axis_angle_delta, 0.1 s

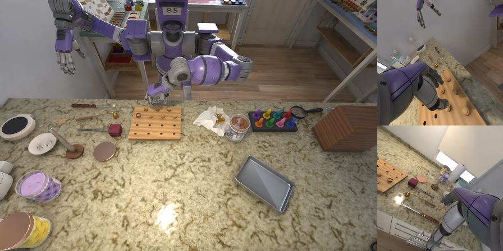R 297 -437 207, 0 0 -100, 99 -12 0, 96, tips 15 -12 123, 21 106 124, 4 106 125, -13 107 122. L 444 -74 101, 0 0 -100, 6 100 0, 40, tips 15 -19 124, 24 -74 126, 6 -74 125, -10 -40 66. Base. Camera 1003 16 694, -57 6 -82, 5 100 4

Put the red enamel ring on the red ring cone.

right position: 0.0 0.0 0.0; rotation: 0.94 -0.31 0.16 0.1; thumb: 0.0 0.0 0.0
left position: 1.0 -5.7 -0.9; rotation: 0.00 0.00 -1.00 10.5; gripper: 4.0; thumb: 0.0 -0.1 0.0; index: 0.0 0.0 0.0; middle: 0.0 0.0 0.0; ring: 0.0 0.0 0.0
base: 0.0 0.0 0.0
